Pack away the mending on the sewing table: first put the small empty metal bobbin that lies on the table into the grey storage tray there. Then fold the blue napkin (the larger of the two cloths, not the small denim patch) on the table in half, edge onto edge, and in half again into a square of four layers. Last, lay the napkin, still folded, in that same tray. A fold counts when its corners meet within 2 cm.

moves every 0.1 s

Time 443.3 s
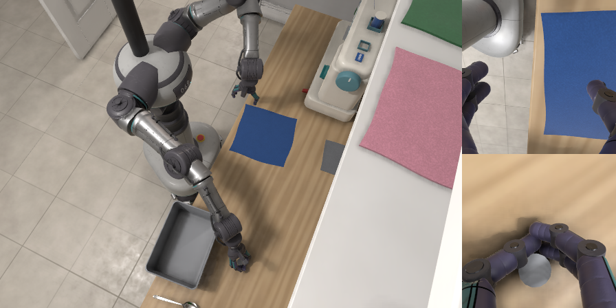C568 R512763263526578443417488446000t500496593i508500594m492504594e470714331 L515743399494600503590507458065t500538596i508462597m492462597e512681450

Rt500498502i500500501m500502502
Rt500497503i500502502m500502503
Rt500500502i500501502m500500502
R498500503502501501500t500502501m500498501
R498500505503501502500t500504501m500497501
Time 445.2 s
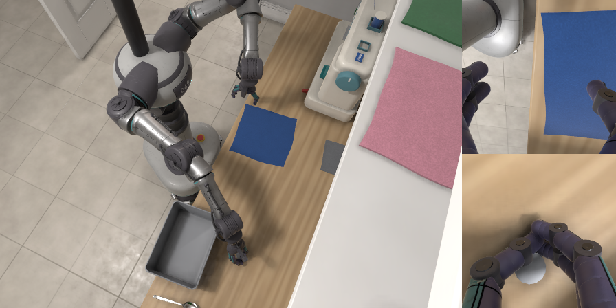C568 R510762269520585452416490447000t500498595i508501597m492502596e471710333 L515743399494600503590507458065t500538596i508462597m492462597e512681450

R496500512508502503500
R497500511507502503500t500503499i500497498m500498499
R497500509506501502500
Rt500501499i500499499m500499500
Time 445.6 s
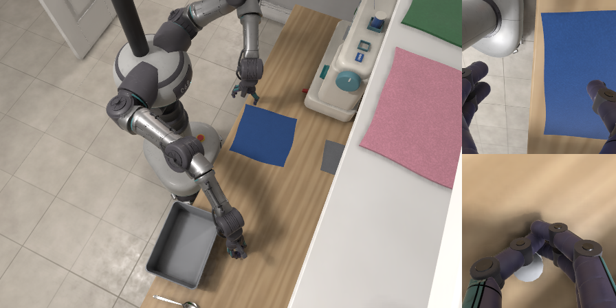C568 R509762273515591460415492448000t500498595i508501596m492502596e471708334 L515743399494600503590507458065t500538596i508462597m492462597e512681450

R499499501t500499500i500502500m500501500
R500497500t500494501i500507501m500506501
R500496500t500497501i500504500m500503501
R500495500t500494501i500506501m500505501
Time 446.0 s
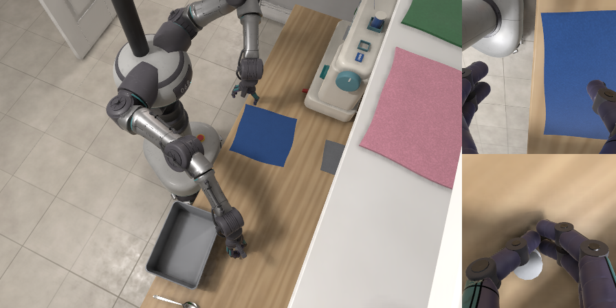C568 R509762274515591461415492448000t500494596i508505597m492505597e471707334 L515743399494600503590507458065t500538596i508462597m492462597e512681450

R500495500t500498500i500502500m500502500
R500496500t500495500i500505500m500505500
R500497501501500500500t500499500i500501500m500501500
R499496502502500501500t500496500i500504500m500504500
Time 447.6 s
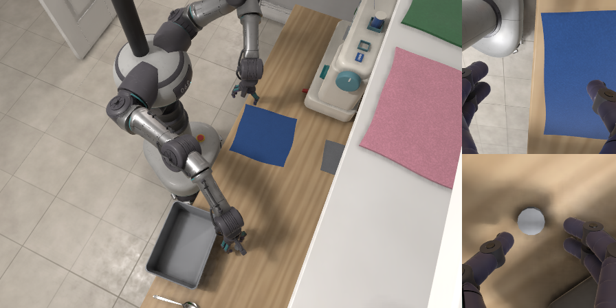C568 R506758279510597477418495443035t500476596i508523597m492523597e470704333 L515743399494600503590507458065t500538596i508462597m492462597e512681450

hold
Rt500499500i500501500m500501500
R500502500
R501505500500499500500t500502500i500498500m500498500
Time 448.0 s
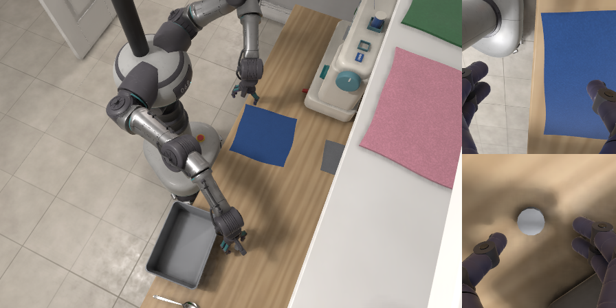C568 R506758279510597477418495443043t500473596i508527597m492527597e470704333 L515743399494600503590507458065t500538596i508462597m492462597e512681450

R502508499499498500500t500504500i500497500m500497500
R502509498499497499500t500509499i500494499m500494499
R502508499499497499500t500501500i500499500m500499500
R502506499
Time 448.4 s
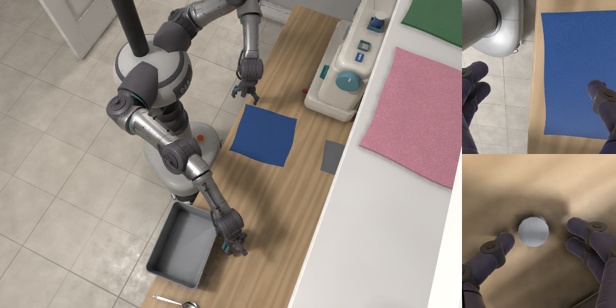C568 R507762279512596476420495440033t500479596i508523597m492523597e470707332 L515743399494600503590507458065t500538596i508462597m492462597e512681450

hold
hold
hold
Rt500504500i500496500m500496500
Rt500505500i500495500m500495500
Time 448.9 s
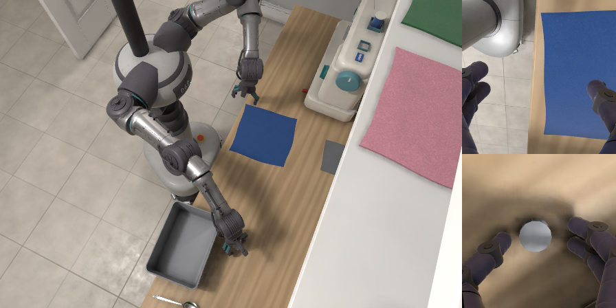C568 R508763279512596476421495439035t500477596i508523597m492523597e470708332 L515743399494600503590507458065t500538596i508462597m492462597e512681450

Rt500505500i500495500m500495500
Rt500505500i500495500m500495500
Rt500505500i500494500m500495500
Rt500506500i500494500m500494500
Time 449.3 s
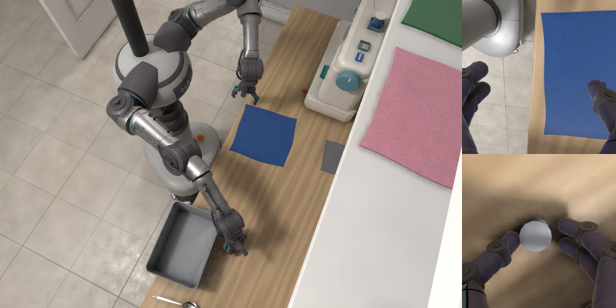C568 R508763279512596476421495439023t500483596i508517597m492517597e470708332 L515743399494600503590507458065t500538596i508462597m492462597e512681450

Rt500506500i500494500m500494500
Rt500506500i500494500m500494500
Rt500506500i500494500m500494500
Rt500500499i500499499m500494499
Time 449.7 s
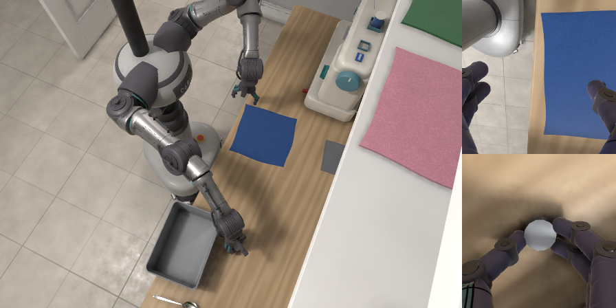C568 R508762279512596476421495439014t500487597i508514598m492512597e470708332 L515743399494600503590507458065t500538596i508462597m492462597e512681450

Rt500500499m500494500
Rt500507498i500494498m500497499
Rt500512496i500491498m500496498
Rt500516494i500489497m500493497
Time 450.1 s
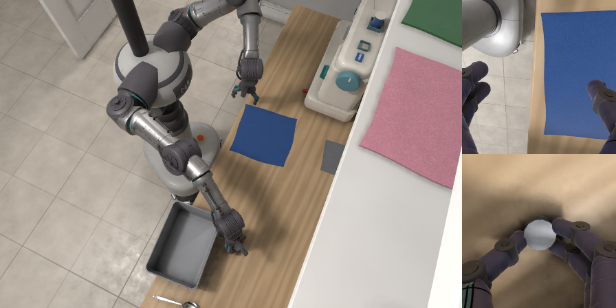C568 R508762279512596476421495439012t500488596i508514597m492510597e470708332 L515743399494600503590507458065t500538596i508462597m492462597e512681450

Rt500514494i500488496m500492496
Rt500509497i500489497m500495498
Ri500489496
hold
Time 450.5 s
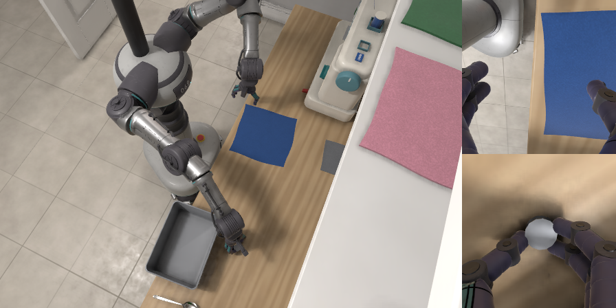C568 R508763279512596476421495439012t500488596i508514598m492510597e470708332 L515743399494600503590507458065t500538596i508462597m492462597e512681450

hold
R499492501500497500500
R498484502500495499500
R496476503501493499500
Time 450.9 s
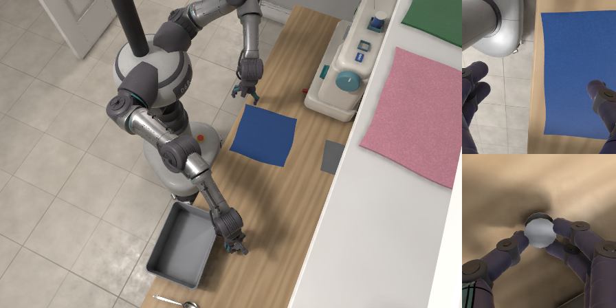C568 R507759279514596477423496436011t500488597i508514597m492509596e469705333 L515743399494600503590507458065t500538596i508462597m492462597e512681450

R495471504501492499500
R493468504501491499500t500509496m500499500
R490466504502490499500
R483466505502488498500
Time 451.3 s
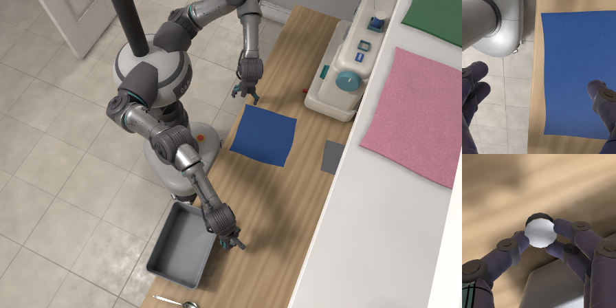C568 R503744281519597482434499425011t500489596i508514597m492509596e466693334 L515743399494600503590507458065t500538596i508462597m492462597e512681450

R476470508502486498500
R467480513503486499500
R461491516503487499500
R461499517502488499500
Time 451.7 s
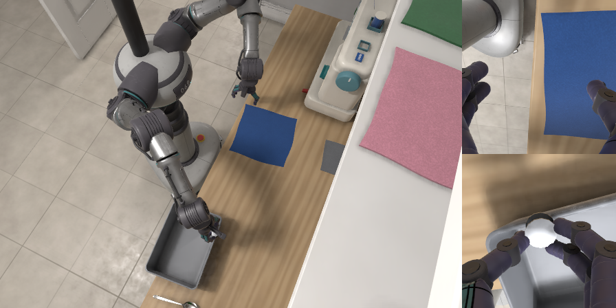C568 R491737286524597489449503414011t500489596i508514597m492509596e455677337 L515743399494600503590507458065t500538596i508462597m492462597e512681450

R466503516502489499500
R475504512502492500500
R483503508501495500500
R491501504
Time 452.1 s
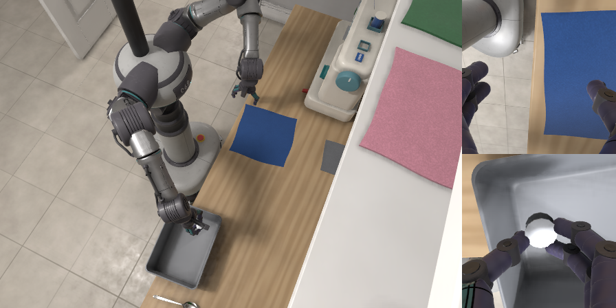C568 R479738291526596494460505408011t500489596i508514597m492509596e446671337 L515743399494600503590507458065t500538596i508462597m492462597e512681450

R497500501500499500500
hold
hold
R496505499503500500500
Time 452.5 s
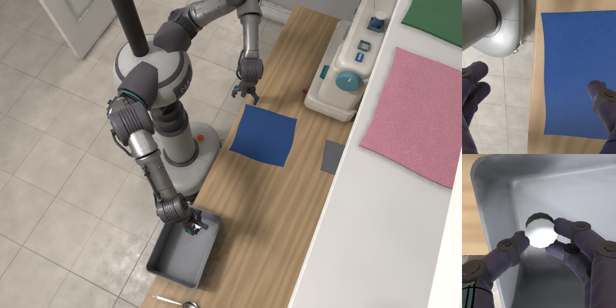C568 R479739291526596495461505408011t500489596i508514597m492509596e445670337 L515743399494600503590507458065t500538596i508462597m492462597e512681450

R493512498505500499500
R492520497507500497500
R492526497509499497500
R496531499
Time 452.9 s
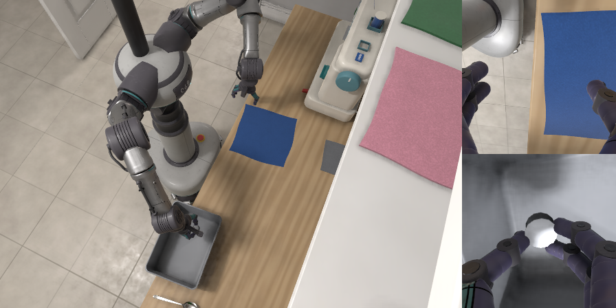C568 R475748290529596506462517409011t500489596i508514597m492509596e443675330 L515743399494600503590507458065t500538596i508462597m492462597e512681450

R502532500502500499500
R505526501
R504518501
R503514501
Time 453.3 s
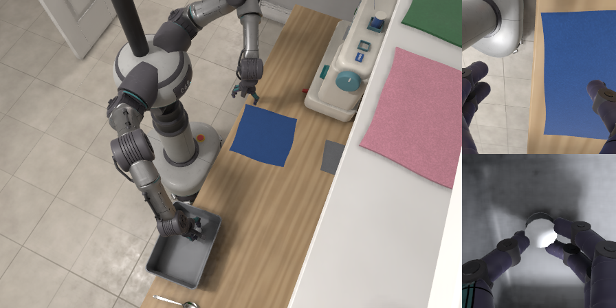C568 R477759291530595506462518409011t500489596i508514597m492509596e444681326 L515743399494600503590507458065t500538596i508462597m492462597e512681450

R502511501t500506497i500491497
R502506501t500502499i500497499m500499500
Rt500499500i500501500m500501500
R500500500
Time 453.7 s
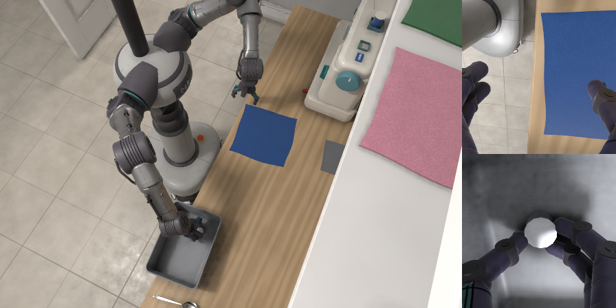C568 R478761291530595506462518409013t500487596i508515598m492509596e445683325 L515743399494600503590507458065t500538596i508462597m492462597e512681450

Rt500499500i500501500m500502500
Rt500499500i500501500m500502500
Rt500497500i500503500m500504500
Rt500494500i500506500m500508501
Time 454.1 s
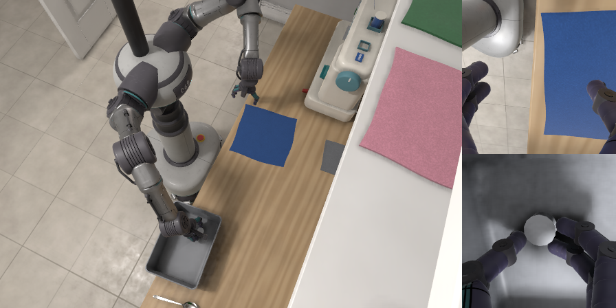C568 R478761291530595506462518409017t500485596i508517598m492511596e445683325 L515743399494600503590507458065t500538596i508462597m492462597e512681450

Rt500493499i500505499m500509500
Ri500502499m500510500
Rt500497500m500510501
Rm500509501
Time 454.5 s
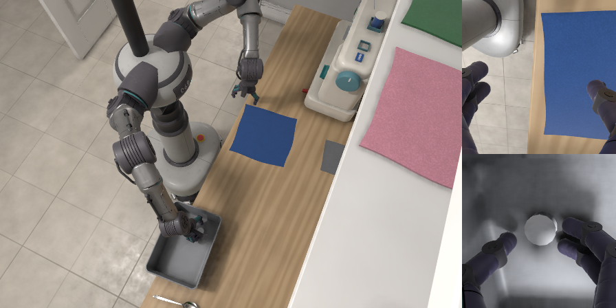C568 R478761291530595506462518409027t500480596i508520597m492517596e445683325 L515743399494600503590507458065t500538596i508462597m492462597e512681450

Rm500508501
Rm500508501
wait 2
R498493499t500499500i500501500m500508502
R497485498t500498500i500502500m500510502
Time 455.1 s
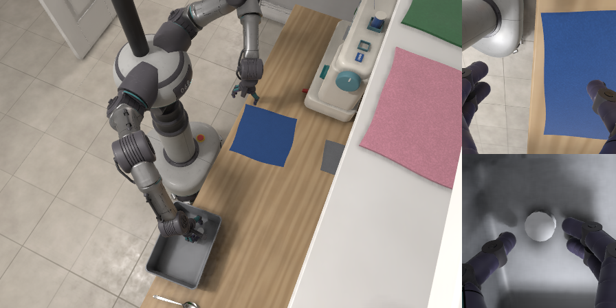C568 R477759291529595506462518409032t500479596i508520597m492525597e445682325 L515743399494600503590507458065t500538596i508462597m492462597e512681450

R499486494498501500500t500497500i500503500m500503500
R501491490497502501500m500498499
R502497486496503501500t500496500i500505500m500499499
R502500484495503500500t500497500i500503500m500499500
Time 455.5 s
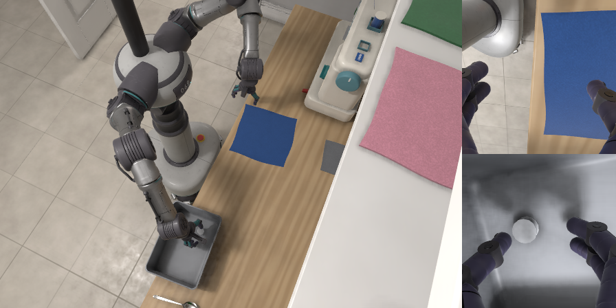C568 R478756286529596501459513410038t500475596i508524597m492526597e445682326 L515743399494600503590507458065t500538596i508462597m492462597e512681450

R502501483495504500500t500495500i500506500m500503500
R503501482496504501500t500498500i500502500m500501500
R503502483496503501500t500496500i500504500m500504500
R503501485495503501500t500498500i500501500m500501500
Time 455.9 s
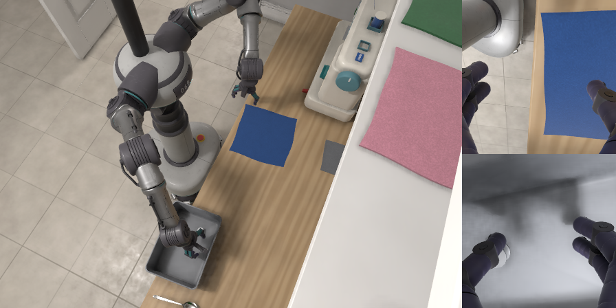C568 R479757278528596493454507411045t500472596i508528597m492528597e448685324 L515743399494600503590507458065t500538596i508462597m492462597e512681450

R504501488496503501500t500495500i500505500m500504500
R505500491497502500500t500498500i500502500m500501500
R506500492t500496500i500505500m500505500
R508500492t500499500i500501500m500502500
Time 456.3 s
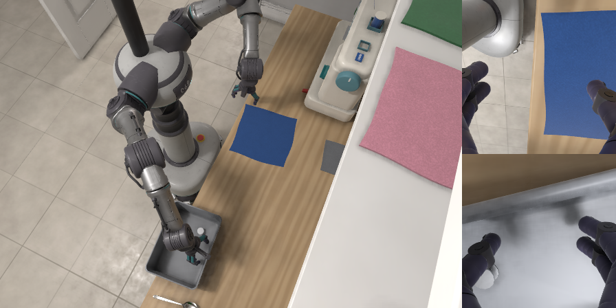C568 R481757274527596489452503412052t500468596i508531597m492531597e450689324 L515743399494600503590507458065t500538596i508462597m492462597e512681450

R510500493t500496500i500504500m500504500
R512500494t500499500i500501500m500501500
R512500495t500497500i500503500m500503500
R512500495t500499500i500501500m500501500
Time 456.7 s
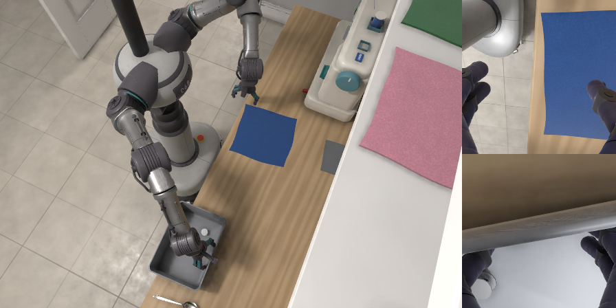C568 R486757271527596489452503412055t500466596i508533597m492533597e453694323 L515743399494600503590507458065t500538596i508462597m492462597e512681450

R511499495t500498500i500502500m500502500
R510499496
R503497499
R495494502
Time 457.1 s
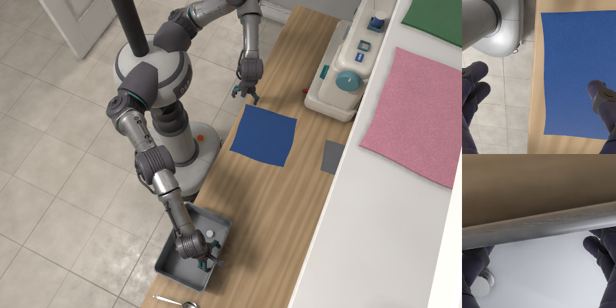C568 R489756270527596489452503412058t500465596i508535597m492535597e455697322 L515743399494600503590507458065t500538596i508462597m492462597e512681450

R491492504
R491493504
hold
R498499501
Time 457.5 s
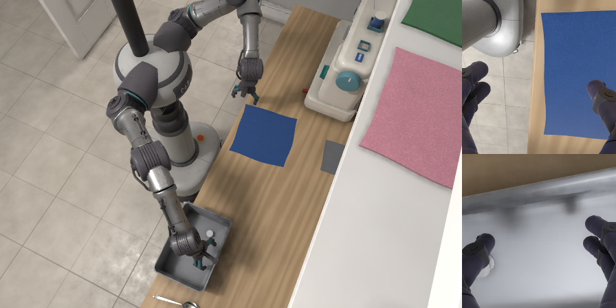C568 R486754271527596489452503412059t500465596i508535597m492535597e453693323 L515743399494600503590507458065t500538596i508462597m492462597e512681450

hold
hold
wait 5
R501498501 L500498500
R501493501e503494501 L500493500e500493500
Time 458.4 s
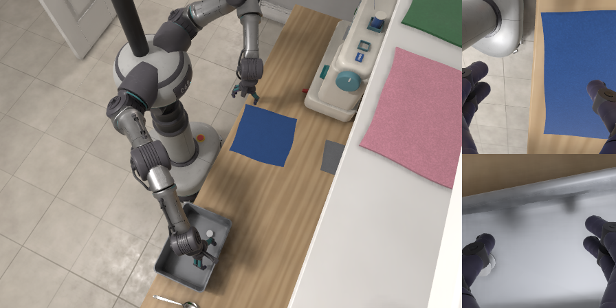C568 R486753271527596489452503412059t500465596i508535597m492535597e453692323 L515742399494600503590507458065t500538596i508462597m492462597e512681450

R500485500e502486501 L500486500e500485500
R499479500e501480500 L500479500e500480500
R499474500e500477501 L499474500e499478501
R500475500e499478501 L499475501e499478501
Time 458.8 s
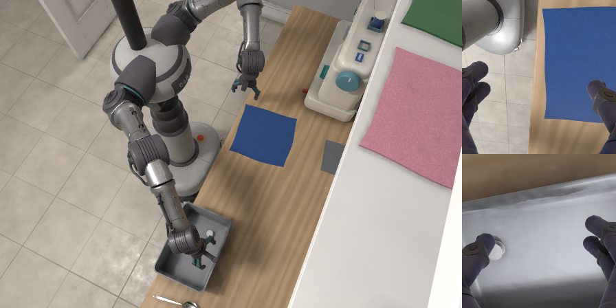C568 R486743271527596489452503412059t500465596i508535597m492535597e453684324 L515732399494600503590507458065t500538596i508462597m492462597e511673450

R500478500e500480500 L500478501e500479501
R500480500e500480500 L500480500e500480500
R500481500e500480500 L500481500e500480499
R500480500e500480500 L500480500e500480500
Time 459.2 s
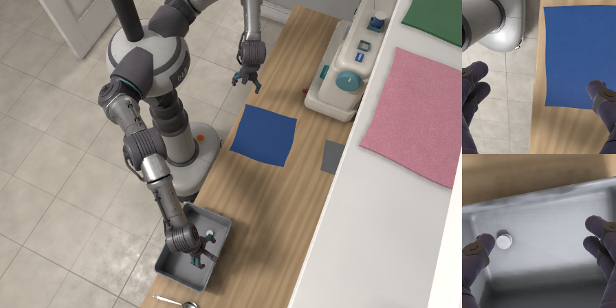C568 R486735271527596489452503412059t500465596i508535597m492535597e453675324 L515724399494600503590507458065t500538596i508462597m492462597e511664450

R500479500e500479500 L500479500e500480500
R500479500e500479500 L500479500e500479500
R499479500e500479500 L499479500e500479500
R499482500e500480500 L499482500e501481500
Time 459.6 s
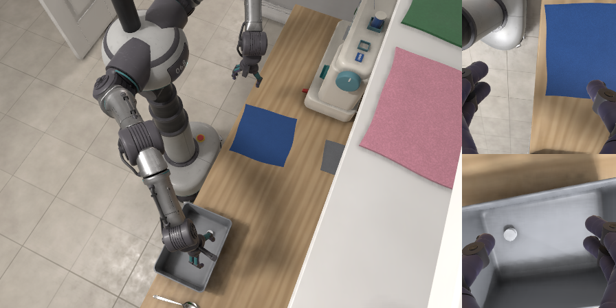C568 R486726271527596489452503412059t500465596i508535597m492535597e453666324 L515715399494600503590507458065t500538596i508462597m492462597e511655450

R500488501e500485499 L500489501e502485499
hold
L500499500
hold
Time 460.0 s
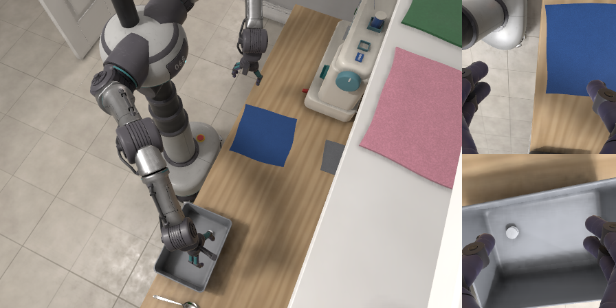C568 R486724271527596489452503412059t500465596i508535597m492535597e453662323 L515713399494600503590507458065t500538596i508462597m492462597e512651450

hold
hold
R501500504500493501500 L500506501
R502501510500485501500 L501515501
R503502516500477501500 L502524502
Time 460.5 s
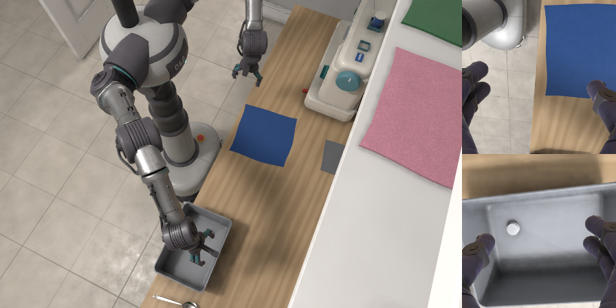C568 R487724273527596492462503408059t500465596i508535597m492535597e453662323 L516716399494600503590507458065t500538596i508462597m492462597e513652449

R504503520500471502500t500499500i500501500m500501500 L502531502
R505503523500466503500 L503537502
R506504525499463502500 L503541503
R506504526499462502500 L503538503
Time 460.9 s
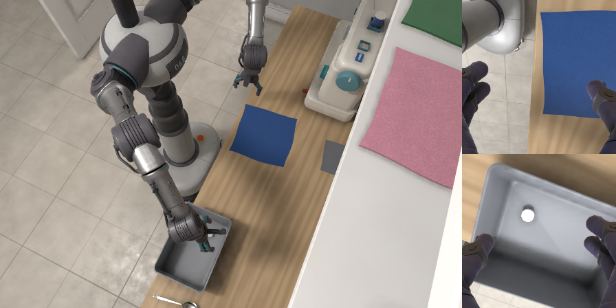C568 R489726283525597504510502401060t500464596i508535597m492535597e452660324 L517732400493600503590507458065t500538596i508462597m492462597e516659446

R505504526499462502500 L502532502
R505504526498462502500 L502524502
R506504527498461502500 L501517502
R506504527498462501500 L500508501
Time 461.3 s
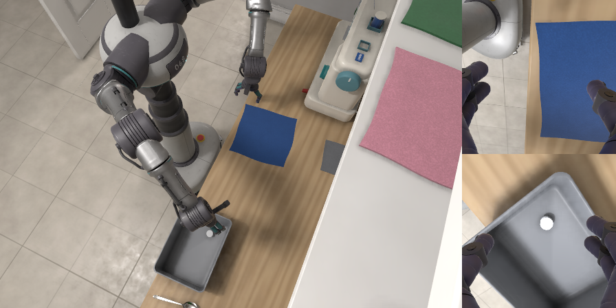C568 R491728295516598514563500423060t500464596i508536597m492535597e453658326 L518743401494600503590507458065t500538596i508462597m492462597e518665443

R506504526498462501500m500501500 L500502500
R506504526498462501500
R505504526498462500500
R505504527498462500500
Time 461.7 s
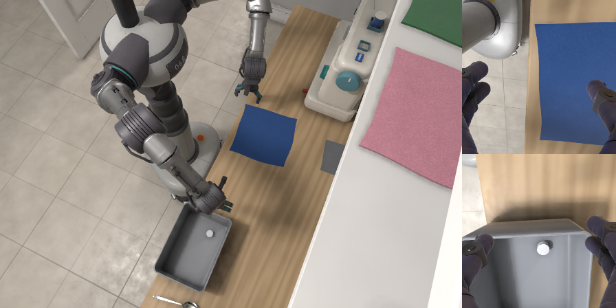C568 R494730306506598517595499470060t500464596i508536597m492536597e455656328 L518744401494600503590507458065t500538596i508462597m492462597e518666443

R506504527498462500500t500499500i500501500
R506504526498462499500
R506504526498462499500
R505504527498462499500
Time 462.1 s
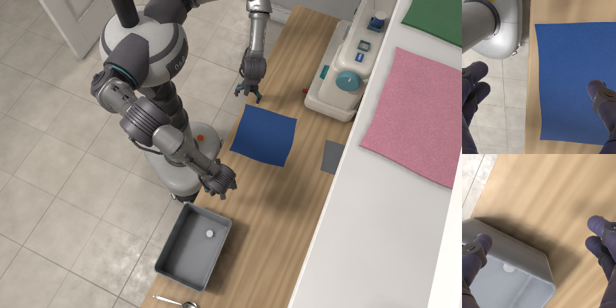C568 R496732316499599515598498520061t500463596i508536597m492536597e458655331 L518744401494600503590507458065t500538596i508462597m492462597e518665443

R505504527498463498500
R505504527499463498500
R506504527499462498500
R506505526500462498500
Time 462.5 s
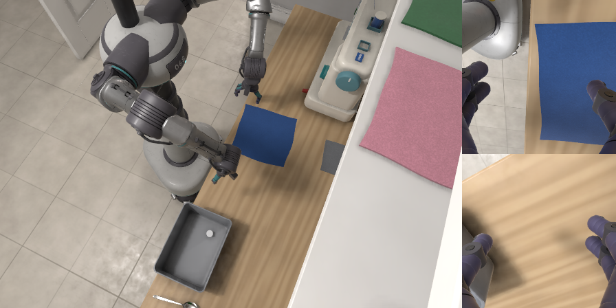C568 R498734330493599510566497575062t500463596i508536597m492536597e461654335 L518744401494600503590507458065t500538596i508462597m492462597e518665443

R505505526500462497500t500499500i500501500m500501500
R505505526500462497500
R505506526500462497500
R505507526500462498500
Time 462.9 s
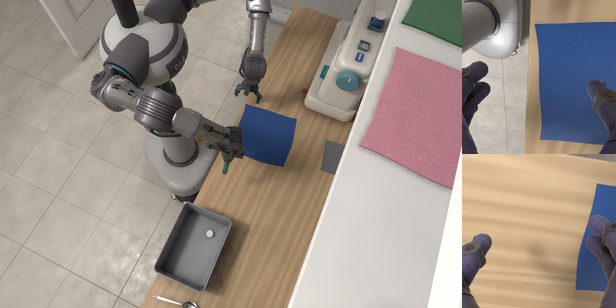C568 R501736341493600506513495599063t500462596i508537597m492537597e464655338 L518744401494600503590507458065t500538596i508462597m492462597e518665443

R505507526501463498500
R505507526502463498500
R505507526502462498500
R505507525502462498500
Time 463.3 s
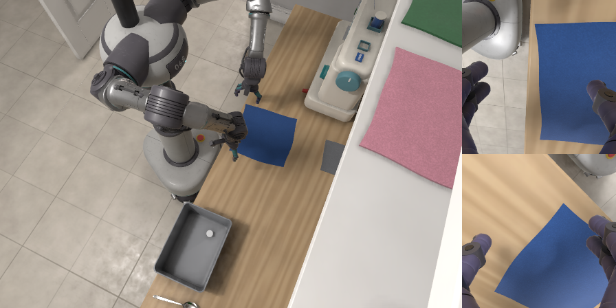C568 R503740352494600504457494590063t500462596i508537597m492537597e468657341 L518744401494600503590507458065t500538596i508462597m492462597e518665443

R505507525502463498500i500501500m500501500
R505507524502465499500
R504507522502468499500
R503505516502475499500
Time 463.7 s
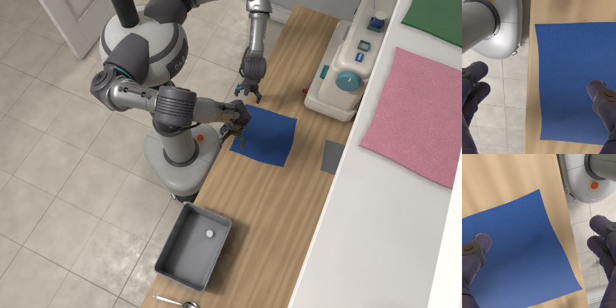C568 R505743363494600503417493556064t500462596i508538597m492537597e472661344 L518744401494600503590507458065t500538596i508462597m492462597e518665443

R502502511501484499500
R501501506500492500500
hold
hold
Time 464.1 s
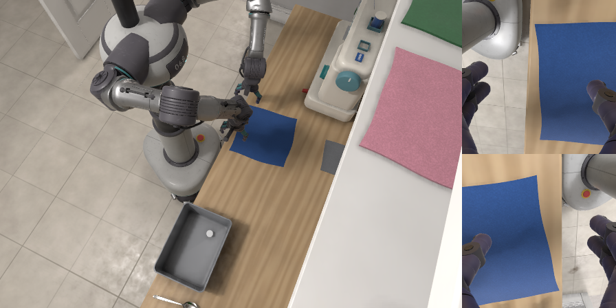C568 R506744366493600503410493542064t500462596i508538597m492538597e473662345 L518744401494600503590507458065t500538596i508462597m492462597e518665443

hold
hold
R500508500 L500508500
R500517500 L501517500
R500525500 L501525500
